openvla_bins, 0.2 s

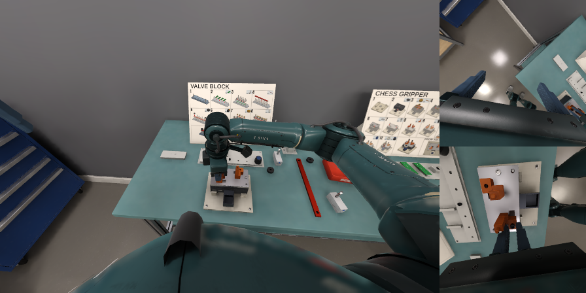R -6 100 514, 0 71 71, 9 70 -70, 15. L -460 -22 285, -13 52 84, 87 -35 35, 110. Base. Head -10 45. Camera 1396, 0 -71 -71

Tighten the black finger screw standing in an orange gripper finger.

128 129 127 128 67 67 54 128 128 128 128 128 128 255 128 128 128 128 128
